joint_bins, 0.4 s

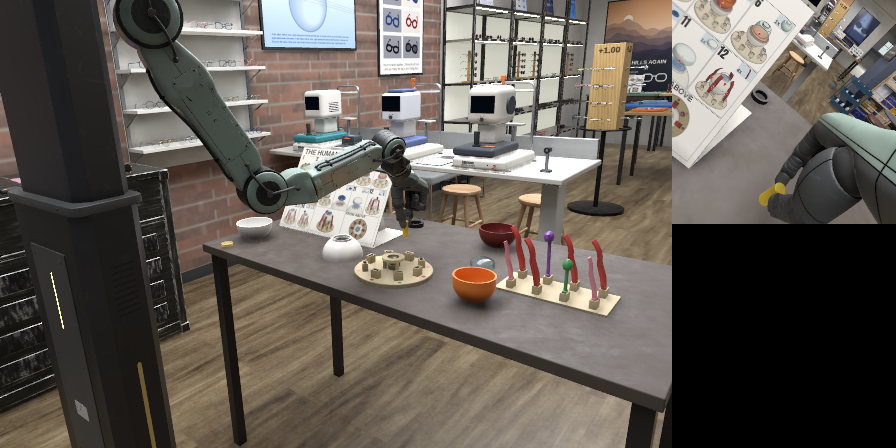R joints 27 23 84 16 -74 -26, 679 -219 908, 1 0 -100, 100 0 1, 3, tips 19 39 148, 22 69 150, 8 54 76, -14 51 68. Torso joints 716. Base. Camera -508 -893 1314, 75 59 -29, 61 -79 -4

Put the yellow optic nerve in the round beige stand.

155 98 177 141 102 110 0 128 128 128 128 128 128 128 128 128 128 128 128 128 128 128 128
